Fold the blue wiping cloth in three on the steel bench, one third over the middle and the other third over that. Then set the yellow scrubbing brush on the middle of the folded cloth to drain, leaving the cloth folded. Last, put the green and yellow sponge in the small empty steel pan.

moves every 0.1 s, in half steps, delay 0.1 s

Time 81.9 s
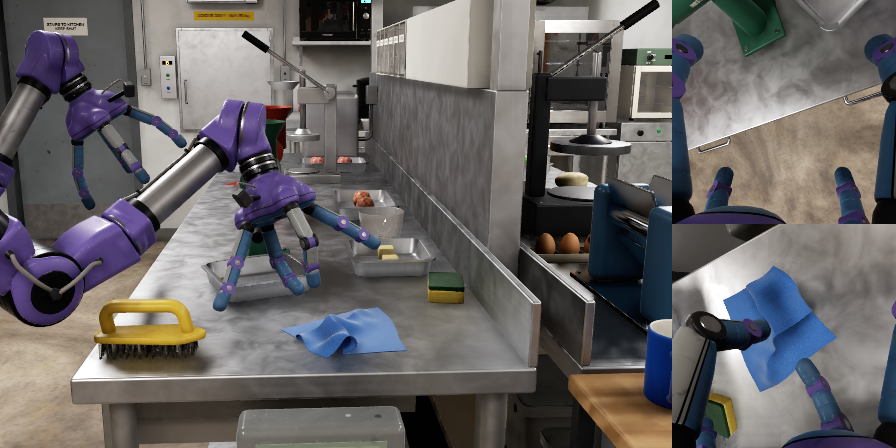C513 R488588522538588473459543581046t500467679i642500661m500533679r355500658 L398558610549586516539495408195t500610679i610500679m500390679r390500679

Ri503500497
hold
Rt500495500i503500497m500505500
R504502498502496504500t500483500i503500497m500517500
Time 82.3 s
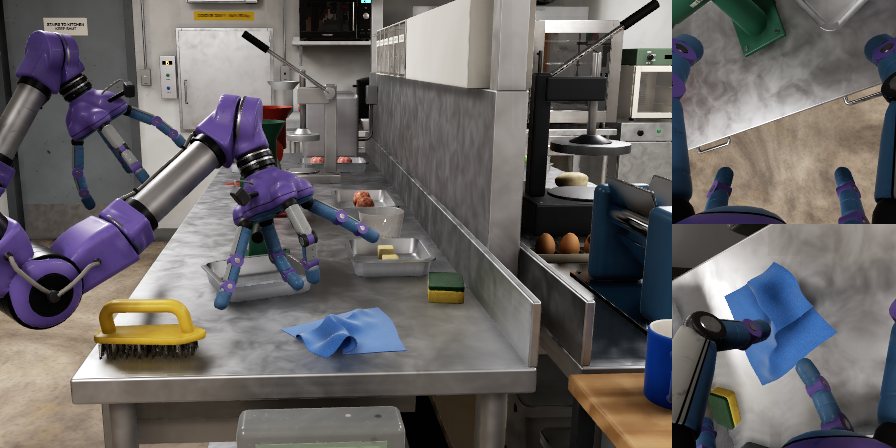C513 R488587522539589474459541581046t500467679i640500663m500533679r355500658 L398558610549585516539495408195t500610679i610500679m500390679r390500679

R508506498501490506500t500478500i506500494m500528500
R512508497503486510500t500474500i507500494m500533500
R513508496503484512500t500476500
R514508493503484512500i505500496
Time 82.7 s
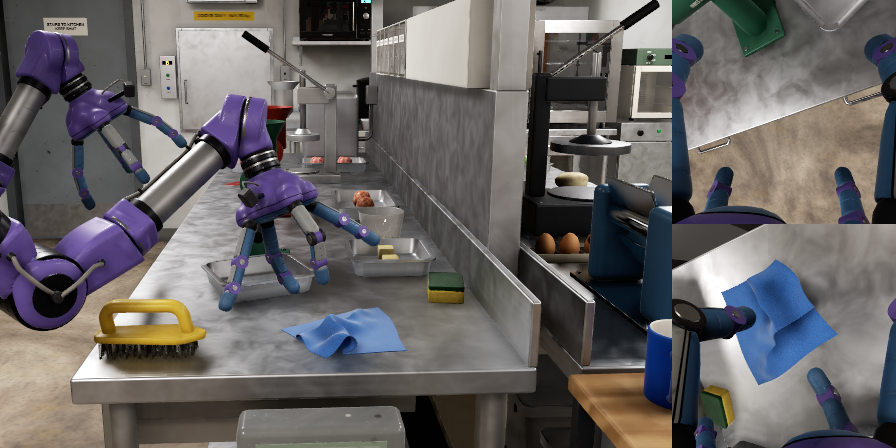C513 R489588522536590478452539579095t500444679i641500662m500559679r355500658 L398558610549585516539495408195t500610679i610500679m500390679r390500679

R513510494505484511500i502500498
R513510494505484511500i501500499
R514510493503482512500m500501500
R515508495503482512500
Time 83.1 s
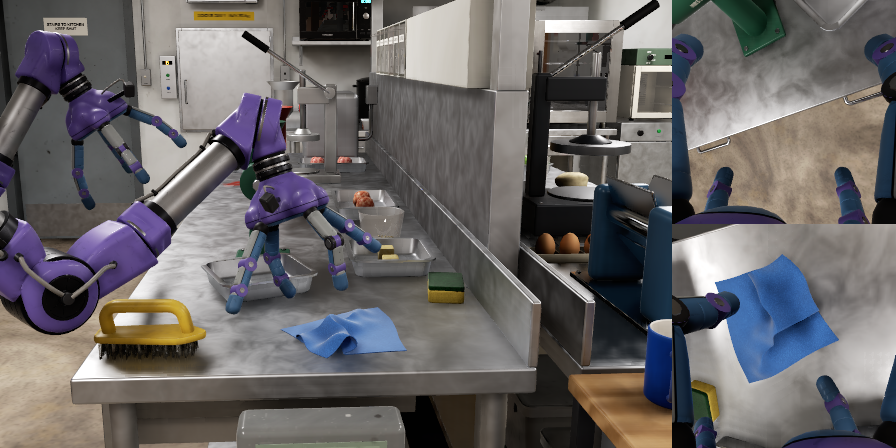C513 R492590521531594484440532573123t500428679i645500658m500571679r355500658 L398558610549585516539495408195t500610679i610500679m500390679r390500679

R513508496504484513500
R513508494504484513500
R513510494503482512500
R513510494503482512500
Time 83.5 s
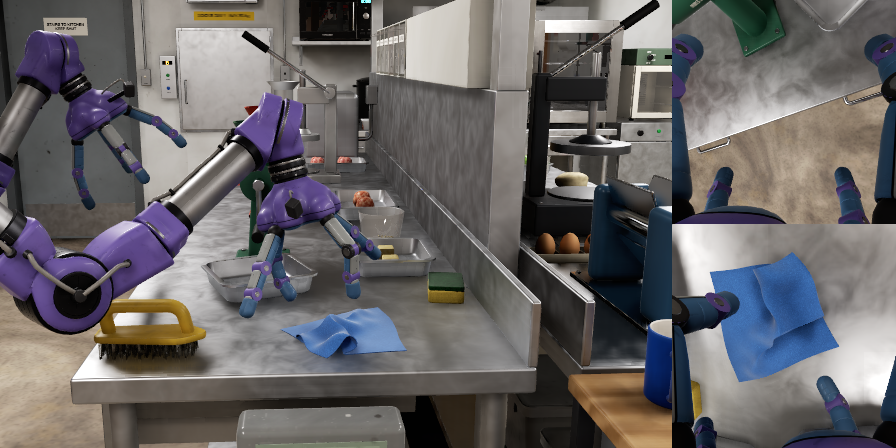C513 R494592520525596489430525567124t500428679i646500658m500571679r355500658 L398558610549585516539495408195t500610679i610500679m500390679r390500679

R514508493503484512500
R513508494504484513500
R511508495504484513500
R512508492504484513500
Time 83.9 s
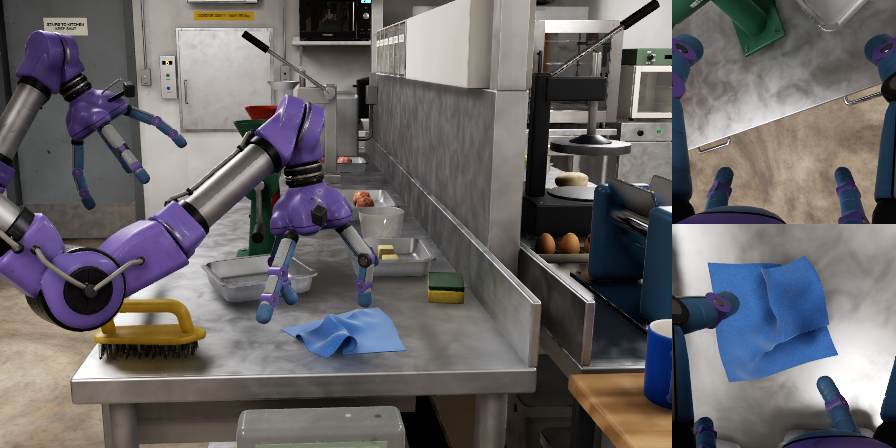C513 R497594519516599495419516556124t500428679i646500658m500571679r355500658 L398558610549585516539495408195t500610679i610500679m500390679r390500679

R513508494503484512500
R512510492503484512500
R508510494503484512500
R508506494503486510500
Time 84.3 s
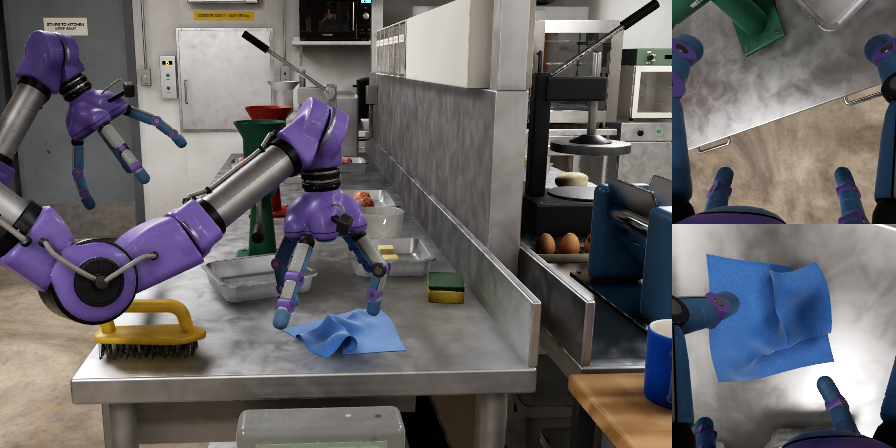C513 R499596517506600498411506546124t500428679i646500658m500571679r355500658 L398558610549585516539495408195t500610679i610500679m500390679r390500679

R507504497502490508500
hold
hold
R499500498500500500500
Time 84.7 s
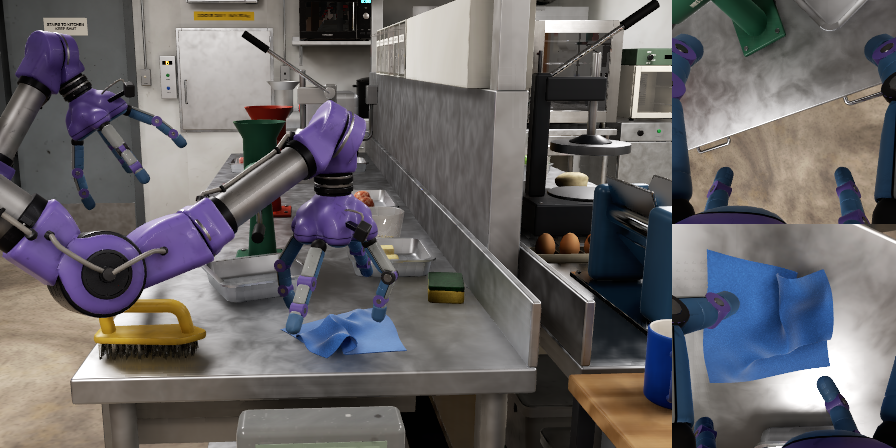C513 R500597517500600500408500539124t500428679i646500658m500571679r355500658 L398558610549585516539495408195t500610679i610500679m500390679r390500679

hold
R500500500
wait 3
R499500503
hold
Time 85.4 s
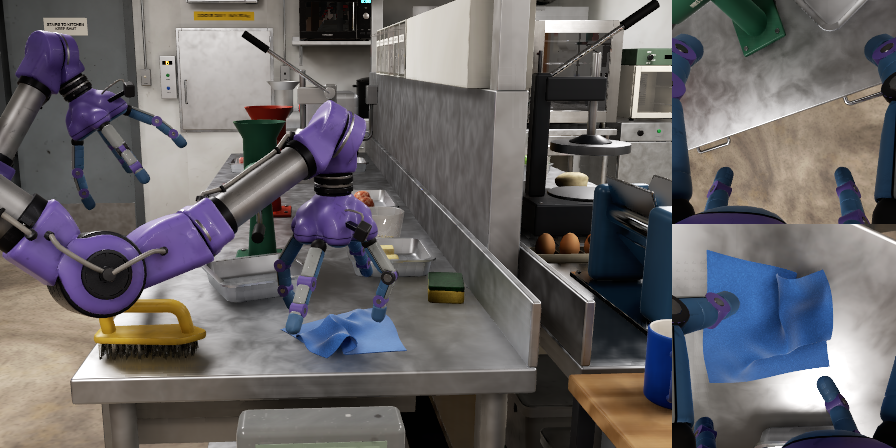C513 R500597517500600500408500539124t500428679i646500658m500571679r355500658 L398558610549585516539495408195t500610679i610500679m500390679r390500679

hold
hold
R500512500504500498500
R499522498505500497500
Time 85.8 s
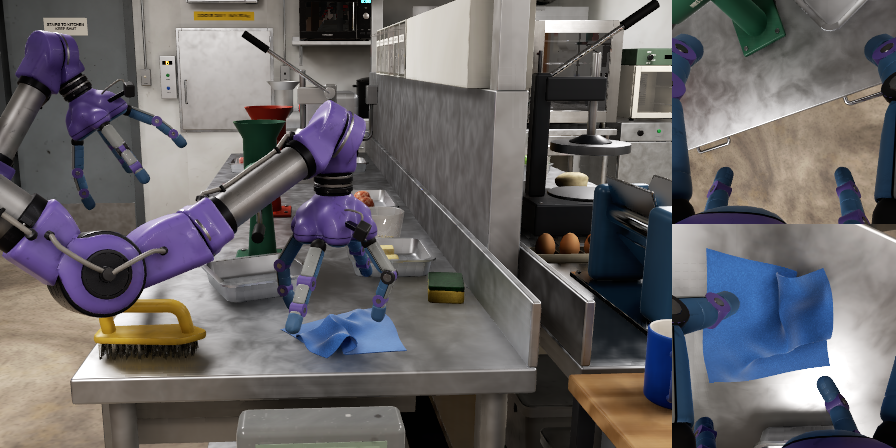C513 R500597517500600500408500539124t500428679i646500658m500571679r355500658 L398558610549585516539495408195t500610679i610500679m500390679r390500679

R501528497
R502526499
R500526500496500502500
R498522501495500503500
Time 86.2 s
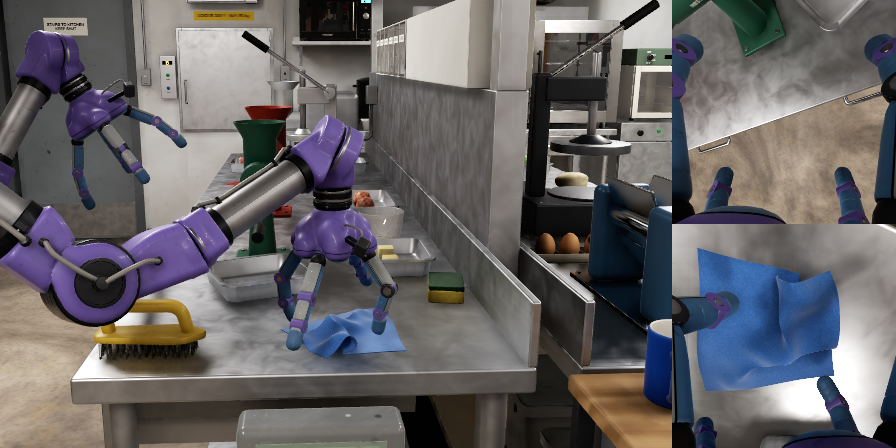C513 R500603517501600502408500539124t500428679i646500658m500571679r355500658 L398558610549585516539495408195t500610679i610500679m500390679r390500679

R499512503
R500504500
hold
hold
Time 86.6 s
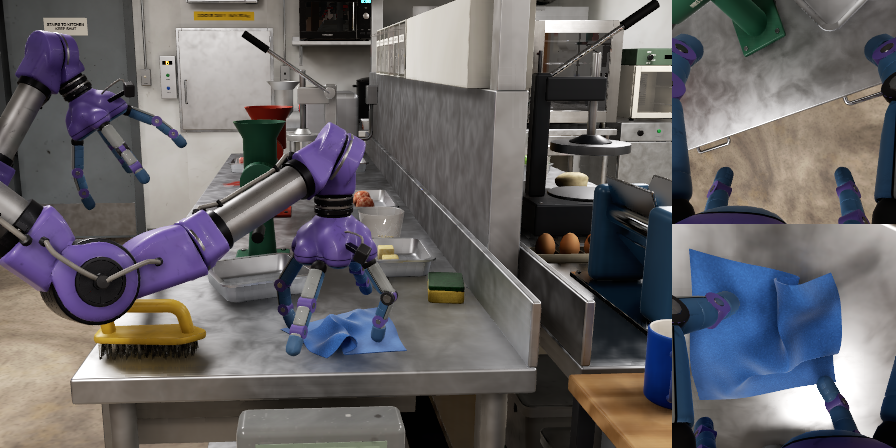C513 R500606517500600500408500539124t500428679i646500658m500571679r355500658 L398558610549585516539495408195t500610679i610500679m500390679r390500679

hold
R500502500
hold
R500502500
R500502500
R500504500
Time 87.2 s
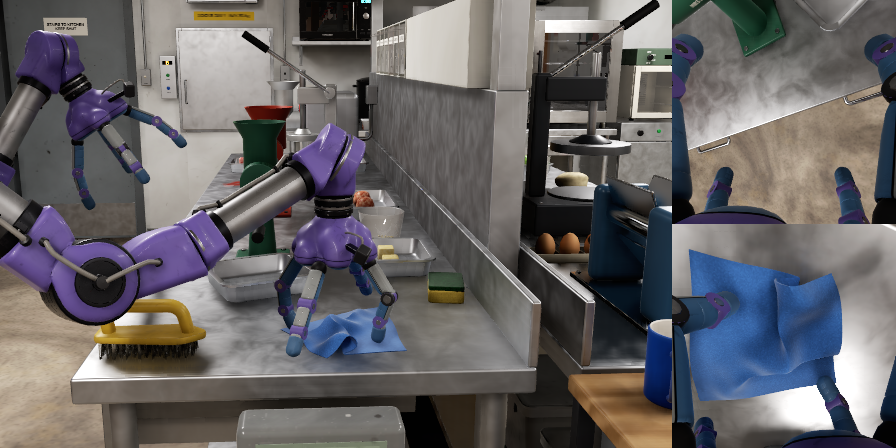C513 R500606517500600500408500539124t500428679i646500658m500571679r355500658 L398558610549585516539495408195t500610679i610500679m500390679r390500679

hold
hold
Rt500487499m500514500
Rt500474499m500530499
Rt500465497m500537497
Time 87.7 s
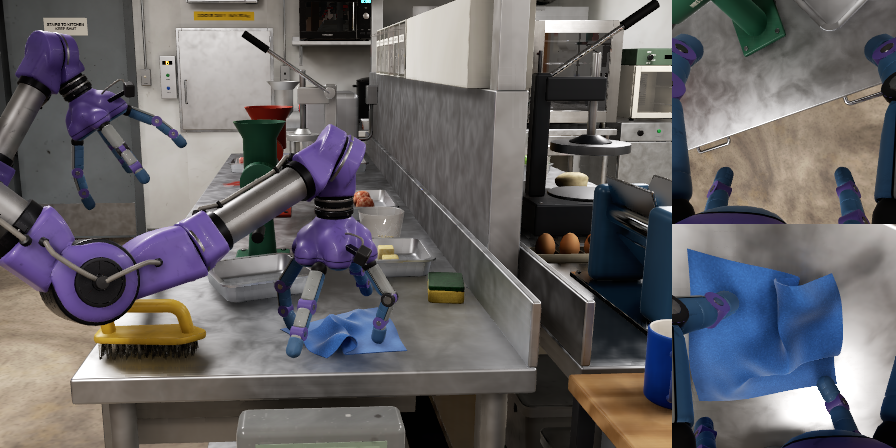C513 R500606517500600500408500539129t500425679i646500658m500574679r355500658 L398558610549585516539495408195t500610679i610500679m500390679r390500679

R500502500500500500500t500482499m500535494
Rt500492500m500521495
Rm500499501
Rm500489504
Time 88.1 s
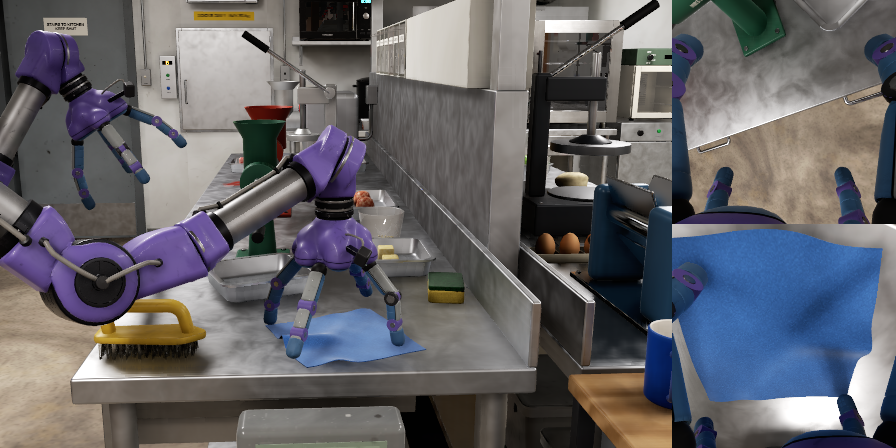C513 R500607517500600500408500539195t500394678i646500658m500616675r355500658 L398558610549585516539495408195t500610679i610500679m500390679r390500679

Rt500503501m500488504
hold
hold
Rt500503501i499500501m500492502r501500501
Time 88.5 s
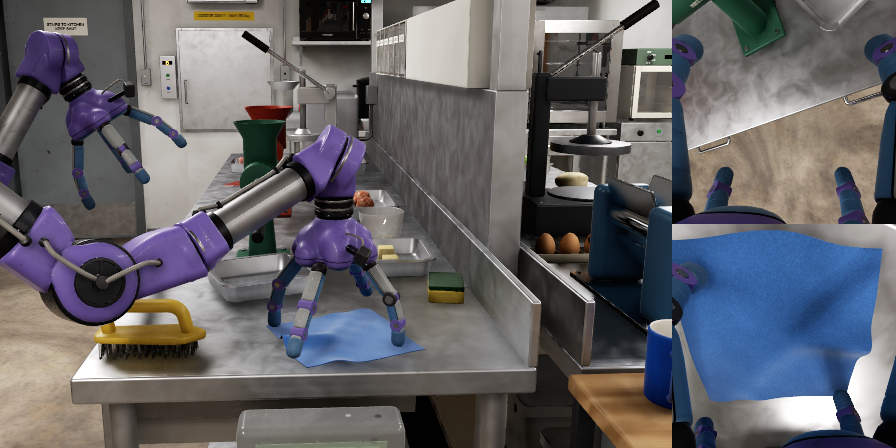C513 R500606517500600500408500539190t500395679i646500658m500605679r355500658 L398558610549585516539495408195t500610679i610500679m500390679r390500679

Rt500508503i495500504m500485504r507500506
R500500500502500504500t500511503i493500506m500481504
R500498500503500505500t500508501i492500506m500488502r508500506
R503502496503500507500t500503500i492500506m500497500r508500506
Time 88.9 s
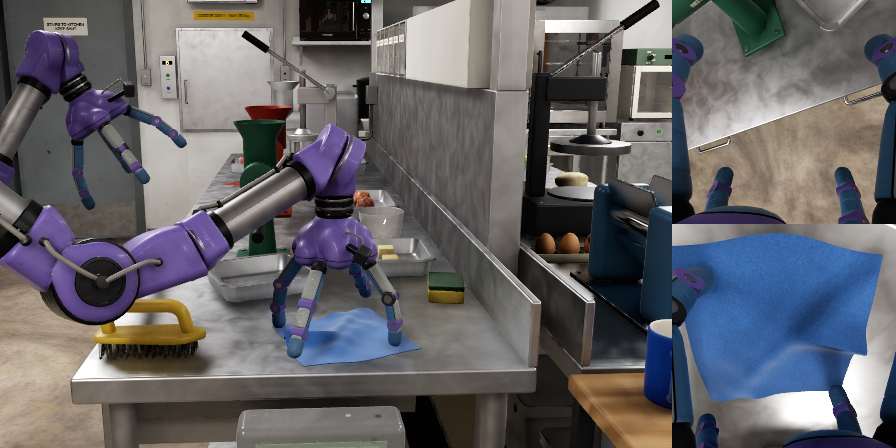C513 R500606517499600500408499539172t500401681i642500661m500593682r359500662 L398558610549585516539495408195t500610679i610500679m500390679r390500679

R506504495t500501499i492500506m500504498r508500506
R515506490502502504500t500491498i509500492m500516497r490500492
R500500500500500500500t500489497
Rt500489497
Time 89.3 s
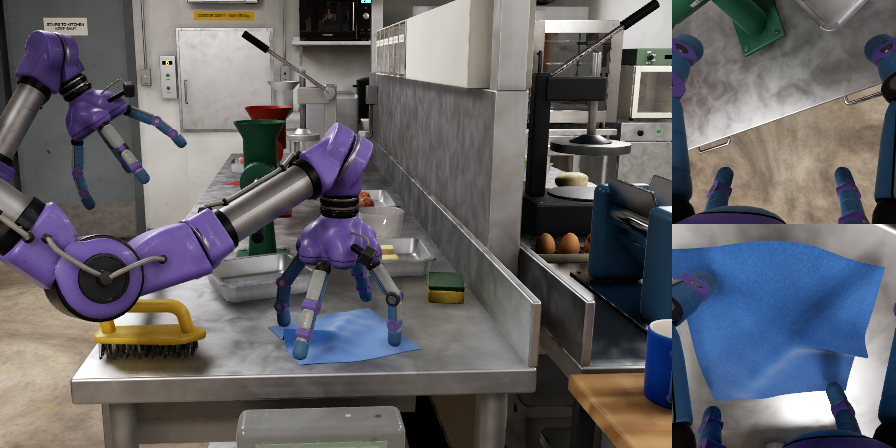C513 R502606516498600502408497539172t500402680i635500666m500594681r365500666 L398558610549585516539495408195t500610679i610500679m500390679r390500679

Rt500497499m500503499
Rt500502501
Ri501500500
hold
